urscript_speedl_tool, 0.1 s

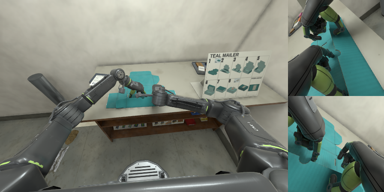R 71 494 439, 3 96 27, 10 -27 96, 26, tips 17 18 106, 16 75 108, 6 44 74, -10 40 66, -22 39 60. L -38 518 446, 1 100 2, -99 1 -15, 71, tips 14 13 122, 15 -103 124, 6 -43 74, -10 -40 66, -21 -39 60. Base. Head -4 49. Camera 1351, 0 75 66, 100 0 0

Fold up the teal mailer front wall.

speedl(in_tool([-0.004, -0.011, -0.018, 0.00, 0.00, 0.00]), a=5) # right
rq_move(190) # right
set_thumb([0.000, 0.000, 0.000]) # right
set_index([0.000, 0.000, 0.000]) # right
set_middle([0.000, 0.000, 0.000]) # right
set_ring([0.000, 0.000, 0.000]) # right
set_little([0.000, 0.000, 0.000]) # right
speedl(in_tool([0.000, 0.000, 0.000, 0.00, 0.00, 0.00]), a=5) # left
rq_move(107) # left
set_thumb([0.000, 0.000, 0.000]) # left
set_index([0.000, 0.000, 0.000]) # left
set_middle([0.000, 0.000, 0.000]) # left
set_ring([0.000, 0.000, 0.000]) # left
set_little([0.000, 0.000, 0.000]) # left
set_base([0.000, 0.000, 0.00])
set_head([0.00, 0.00])
